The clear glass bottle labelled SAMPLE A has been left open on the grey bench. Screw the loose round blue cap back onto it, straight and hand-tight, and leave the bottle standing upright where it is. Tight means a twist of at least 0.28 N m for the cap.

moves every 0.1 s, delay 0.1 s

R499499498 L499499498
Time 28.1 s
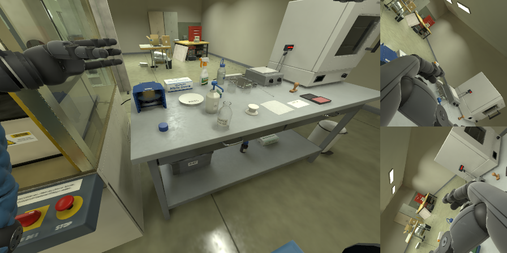C537 R575474347439492579578513562096t517487622i529606624m506607625r482607621e622542293 L450509333596495526526498403096t517513622i529394624m506393625r482393621e400580261

R490503500500498497500t500502500i500499500m500499500r500497500
R475511503501496491500t500508502i500496501m500498500r500495500
R462518505501494487500t500504501i500496501m500495500
R456521507501493484500t500503501i500497501m500499500r500499500
R454522507502493483500t500502500i500496500m500495500r500497500
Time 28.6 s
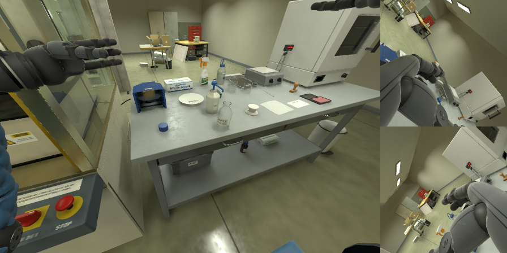C537 R560482350432503573573498568094t517493623i529602625m506604625r482602621e619544296 L450509333596495526526498403096t517513622i529394624m506393625r482393621e400580261

R453523507502492483500t500505501i500498501m500499500r500494500
R453523507501492484500t500513502i500494501m500497500
R452522507501493484500t500503500i500496500m500496500
R452522507501493483500t500501499i500498499m500495500r500497500
R452523507501492483500t500499499i500499499m500495500r500497500e478503518
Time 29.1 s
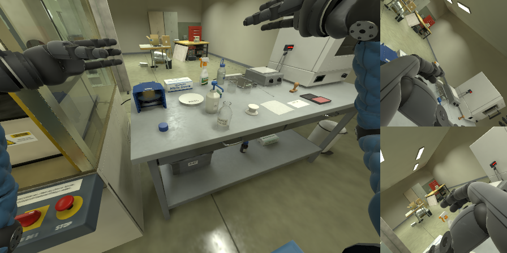C537 R537495354427522565561477576080t517501624i528595625m506599625r483596621e611547305 L450509333596495526526498403096t517513622i529394624m506393625r482393621e400580261

R453523507501492484500t500502500i500497500m500495500r500495500
R453522506501492484500t500503500i500495500m500495500
R453523507501492483500t500504500i500496500m500495500r500495500
R453524508502493483500i500496500m500495500
R455526508502493484500t500505500m500498500r500498500
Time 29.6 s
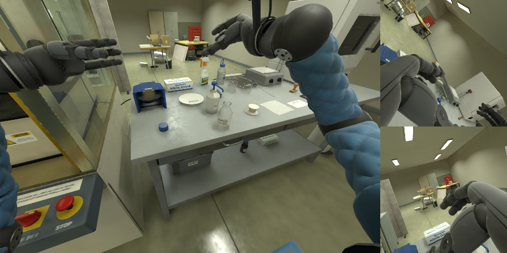C537 R511509358429544555538459583071t517504624i528591625m506591625r484590621e597549315 L450509333596495526526498403096t517513622i529394624m506393625r482393621e400580261

R457529507501492484500t500513500i500493500m500496500e476504511
R460533507501492484500t500502500i500499500m500499500e479504508
R463535508501493483500t500496500
R466538508501493483500
R469542508501492484500
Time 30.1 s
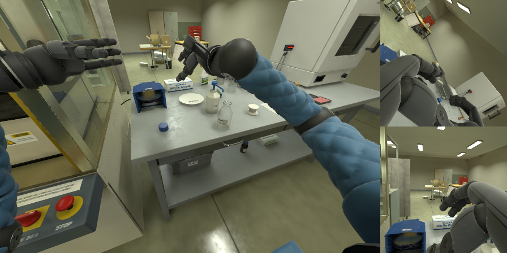C537 R489528363440565547511449585064t517507624i527588625m506588625r484589621e583551321 L451509333596495526526498403096t517513622i529394624m506393625r482393621e400580261

R474544508501492484500e488510502
R478546508502493484500e490507502
R482548508502493484500e491510501
R485549508501492484500e491511500
R489548506501493484500e492510499
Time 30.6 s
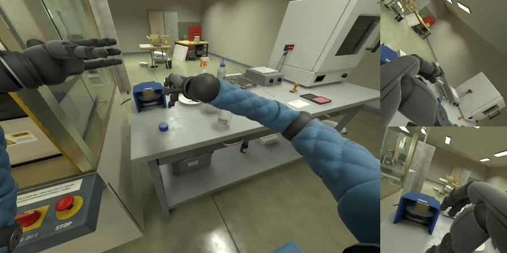C537 R476555368456580541482448583067t517505624i527588625m506588625r484589621e577556322 L451509333596495526526498403096t517513622i529394624m506393625r482393621e400580261

R493546506501493485500e493509499
R495541505501494487500e494508500
R496533504501495489500
R497520502501497493500
R499507500
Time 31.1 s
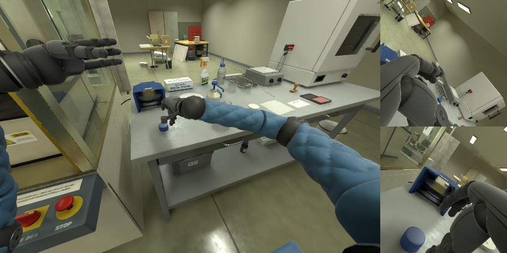C537 R473578371473588538460454579067t517505624i527588625m506588625r484589621e573560322 L451509333596495526526498403096t517513622i529394624m506393625r482393621e400580261

hold
hold
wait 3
R501497498
hold
R500497498
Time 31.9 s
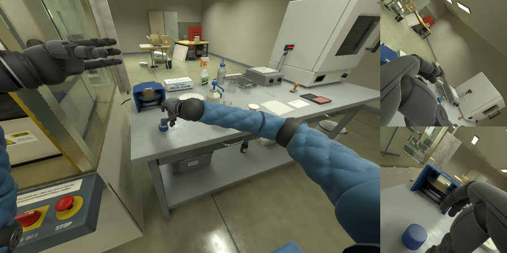C537 R473579371474588538460454579067t517505624i527588625m506588625r484589621e573561322 L451509333596495526526498403096t517513622i529394624m506393625r482393621e400580261

hold
hold
R493503503494497495500
R487508508489494491500
R484510509488493490500
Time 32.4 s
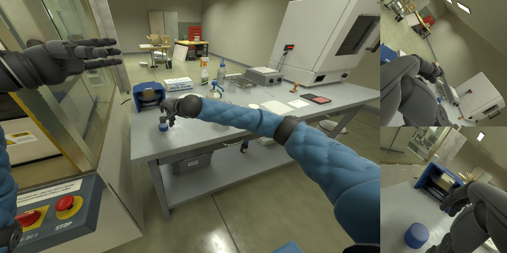C537 R471580372477592532455461580067t517505624i527588625m506588625r484589621e571560322 L451509333596495526526498403096t517513622i529394624m506393625r482393621e400580261

R486511508488493489500
R487511507488493489500
R489513506488493490500
R491515505489493491500
R493518504490494492500t500501500i500498500m500497500r500497500
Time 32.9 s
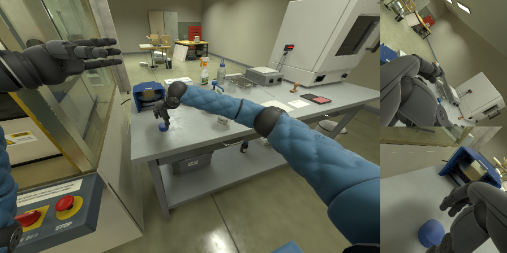C537 R464588376494600507439491579067t517505624i527588625m506588625r484589621e557553325 L451509333596495526526498403096t517513622i529394624m506393625r482393621e400580261

R496518502494497495500t500502500i500499500m500499500
R498517500499499498500t500510500i500495500m500497500e492504498
R500510499t500502500i500499500m500499500
R501502499t500506500i500496500m500497500
Rt500497500i500501500m500501500
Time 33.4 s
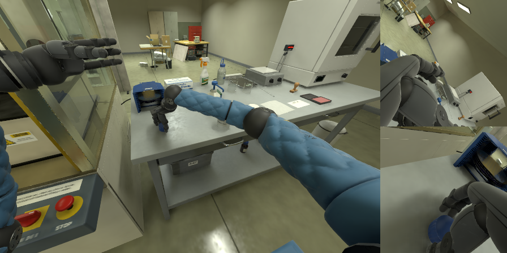C537 R463597377500600500435500576057t517511624i527584625m506585625r484586621e549554324 L451509333596495526526498403096t517513622i529394624m506393625r482393621e400580261

Rt500500499i500498500m500498500r500497500
Rt500502500
Rt500501500r500498500
Rm500499500
Rt500502500i500498500m500497500r500497500
Ri500499500m500499500
Rt500510499i500495499m500497499
Rt500502500i500499500m500499500
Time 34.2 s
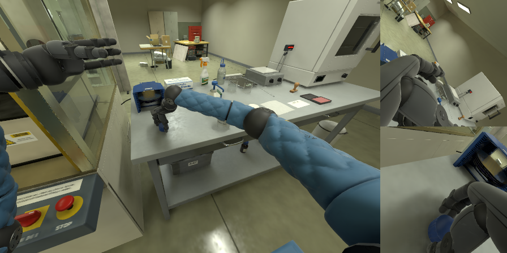C537 R463597377500600500436500576053t517513624i527582625m506582625r484581621e549554324 L451509333596495526526498403096t517513622i529394624m506393625r482393621e400580261

Rt500507499i500495500m500496500r500497500
Rt500499500i500498500
Rt500505500i500496500m500499500r500495500
Rt501513498i499493499m500497499r500495500
Rt501522495i499488498m500494499r500495500
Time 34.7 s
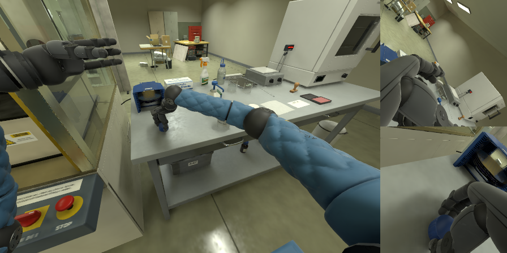C537 R463597377500600500436500576043t517519623i526577625m506579624r485577621e549554324 L451509333596495526526498403096t517513622i529394624m506393625r482393621e400580261

Rt502527492i499485497m500490498
R501496499i499485497m500489498r500499500
R502481499501498500500t503526492i499484496
R505465498502495500500t504528491i499482496m500486497r500498500
R515456498504492499500t503521494i499486497m500488497
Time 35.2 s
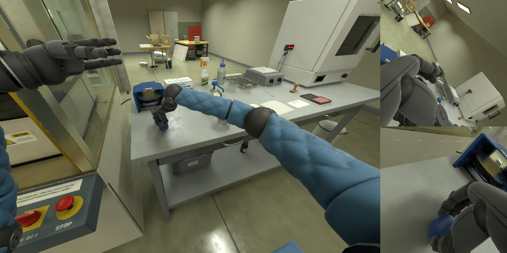C537 R463594377500600501435500576037t516524623i526574624m506579625r485573621e550553324 L451509333596495526526498403096t517513622i529394624m506393625r482393621e400580261

R526457498505488498500t503519495i499488498m500489498r500498500 L504497500t500498501i500502501m500503500r500503500
R535459499506486498500t503521495i499487498 L517493506500500501500t500496501m500501500r500504500e504491508
R541463499506486498500t503524493i499485497m500488497 L532489513500500502500t500489503i500506502m500503501e504481514
R543465498506486498500t503528491i499483496m500487497 L542485518499499503500t500498501i500502501m500501500e505472518
R543466498506486498500t503529491 L547484520499499503500t500502500m500502500e504464519
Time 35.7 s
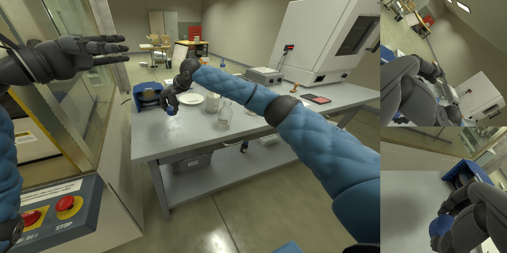C537 R480570377502599512418495557036t517523623i526573625m506578625r485571621e569543325 L460506337597497526526498403092t517506624i529398625m506396625r482397621e402572266

R544468498506486498500t503528491 L548485521500499503500e504460518
R546471498506487498500i499484496 L547490522499499503500e506459516
R549477499506487498500 L547498523499499503500e509462514
R551484499506486498500t503526492i499485496m500488497 L546506523499499503500e518473514
R553492499506486498500 L542518522499499503500e526491513
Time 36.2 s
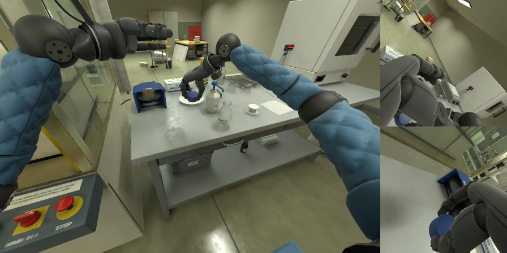C537 R503556377501597524407492536036t517523623i526573625m506578625r485571621e585540321 L484502349596503527527499404095t517510623i529399625m506397625r482397621e404555274

R553497499506486498500 L538528521499499503500e529504511
R551500498505487498500 L531536519500499503500
R547501498505488498500 L525542517500499504500
R539500499505490498500 L520546515499499504500
R530500498503493498500t503523493i499487497m500489497e514499490 L517547513499499503500e512514500
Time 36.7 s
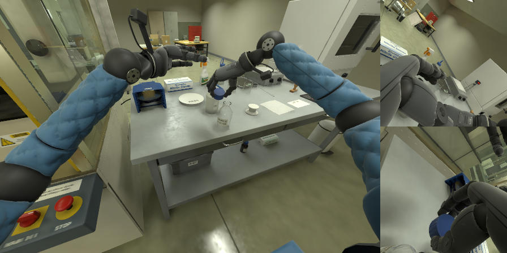C537 R531555378496594535401492510036t517523623i526573624m506578625r485571621e603543311 L503519361596510528528499404095t517510623i529399625m506397625r482397621e417557278

R516500498t503520495i499489498m500490498 L515548512499499503500e505505500
R505498499501499499500t503517496i499490498m500491498 L515548512499498503500e505498501
R499498499 L515548513500499503500e508496503
Rt502518496 L516548513499499503500e514497504
L515548512499499503500e518499504
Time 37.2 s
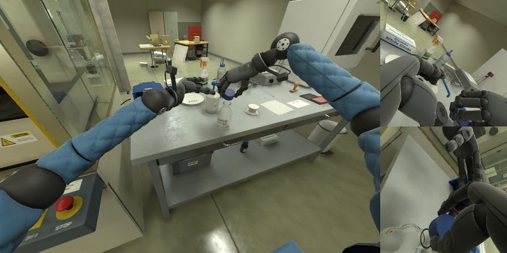C537 R539555378495593538400494503037t518523623i526573625m506578625r485571621e608542308 L512546370594516529530500404095t517510623i529399625m506397625r482397621e422560279

L514547511499499503500e521500503
L513546510499499504500e525506502
L511543508e527512500
L508537505500499502500e523514498
L504529502500499502500e518512497
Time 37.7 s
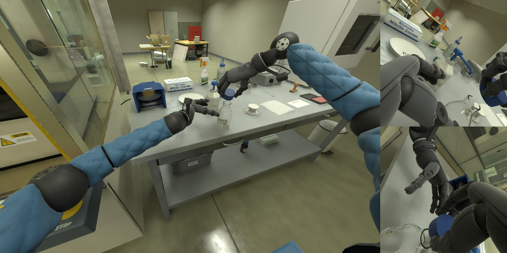C537 R539555378495593537400494503037t517522623i526573625m506578625r485571621e608542308 L520573377593522530531500405095t517510623i529399625m506397625r482397621e433563280

L502516500499500502500e511506498
Le506501500
hold
hold
hold
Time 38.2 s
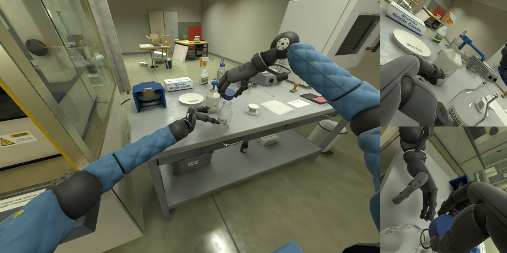C537 R539555378495593537400494503037t517522623i526573625m506578625r485571621e608542308 L522581378592524530531500405095t517510623i529399625m506397625r482397621e438567279

hold
L499498497
R499499498 L498497496
L498497496
R499498498
hold
R499498498
L501499499
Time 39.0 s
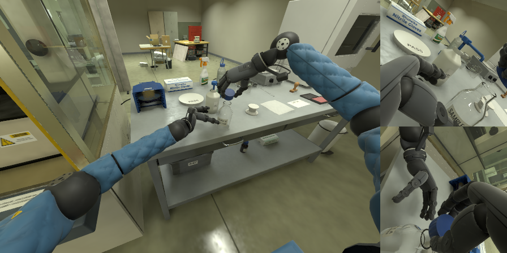C537 R539555378495593537400494503037t517522623i526573625m506578625r485571621e608542308 L521581377592525530531500405095t517510623i529399625m506397625r482397621e437567279

L509500502501500499500
L517501505
L519502505501500499500
Rt501519495m500491498 L515501504
L507500501500500499500
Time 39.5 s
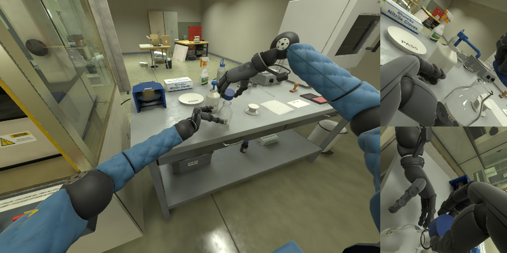C537 R539555378495593537400494503037t517522623i526573625m506578625r485571621e608542308 L528582380593523530531500405095t517510623i529399625m506397625r482397621e446566279

L501498499
hold
hold
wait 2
L499499496
hold
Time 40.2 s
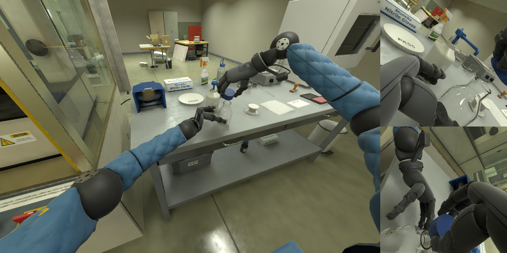C537 R539555378495593537400494503037t517523623i526573625m506578625r485571621e608542308 L530582381593522530530500405095t517510623i529399625m506397625r482397621e451565279

hold
hold
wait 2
R499497498e497503503 L500497497e499501502
Re497506504 Le495504504
Re496508505 L499498497e493506505
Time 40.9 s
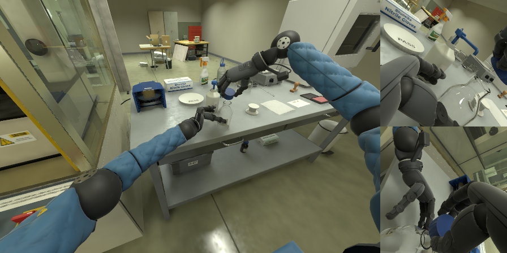C537 R539554377495593537400494503037t517523623i526573625m506578625r485571621e608542308 L530581380593522530531500405095t517510623i529399625m506397625r482397621e450564279

Re496509506 Le492507506
R500497498e496510507 Le491509507
Re495512508 Le491511508
Re494513509 L499497498e491511509
Re494513509 Le491511509
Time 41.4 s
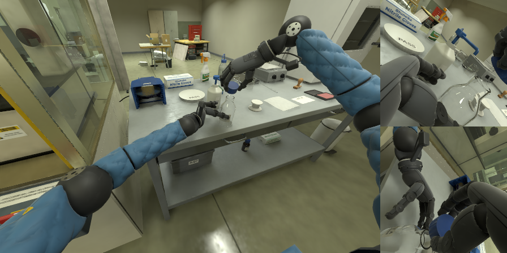C537 R540545374495593537400494503037t517523623i526573625m506578625r485571621e607538307 L531573377593523530531500405095t517510623i529399625m506397625r482397621e445562279

Re494513509 Le492511510
Re493514510 Le492511510
Re493514510 Le493510510
Re493513510 Le494510510
Re492513510 Le494510509
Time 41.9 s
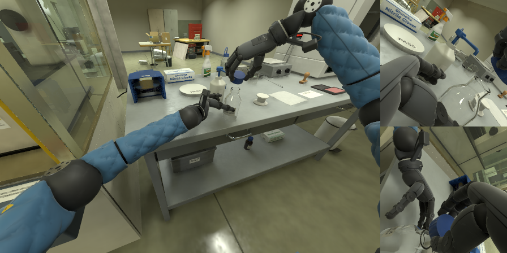C537 R542533369495593537400494503037t517523623i526573625m506578625r485571621e607534306 L533561371593522530531500405095t517510623i529399625m506397625r482397621e441557279

Re492512510 L499499498e495510509
Re493511509 Le496509508
R499499499e494509508 Le497508507
Re494508507 Le498506506
Re495507506 L500499498e499505505
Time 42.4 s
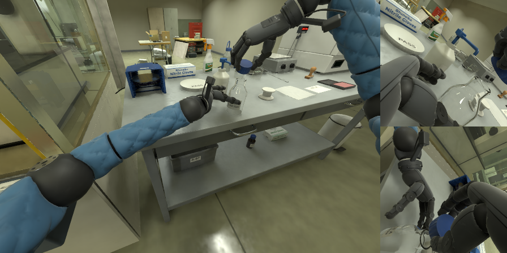C537 R544524364495593537400494503037t517523623i526573625m506578625r485571621e606530306 L535551367593522530531500405095t517510623i529399625m506397625r482397621e440553279

R499499498t503520495i499489498m500490498 Le500504503
L499500498
L499499498
hold
hold
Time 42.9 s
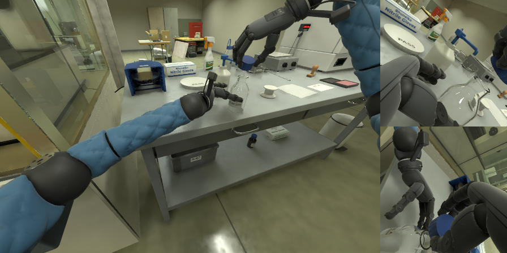C537 R544521363495593538400494503037t517523623i526573625m506578625r485571621e605529306 L535549365593522530531500405095t517510623i529399625m506397625r482397621e439552279

hold
hold
R503511501497502500500 L509502502e513495501
R505522503494503500500 L519505506e525490501
R504519503494502500500 L522505506e528488500
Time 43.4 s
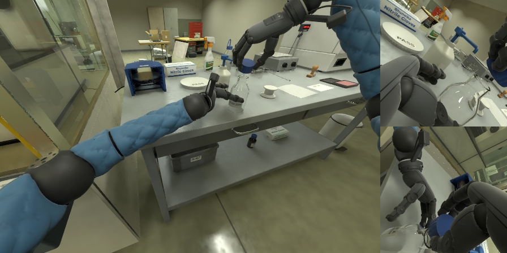C537 R545525364496594535400494505037t517523623i526573625m506578625r485571621e606530306 L538550367593522530530500405095t517510623i529399625m506397625r482397621e441551279

R501510502 L517503505500499500500t500498501i500501500m500502500r500502500e525489499
R498503503497500500500 L508500501t500496501m500501500
R498501505495500499500 L502499499t500498501m500501500r500502500
R498500505491500499500 Lt500499500m500501500r500503500
R499500504487500499500 Lt500491502i500501500m500504500r500505500
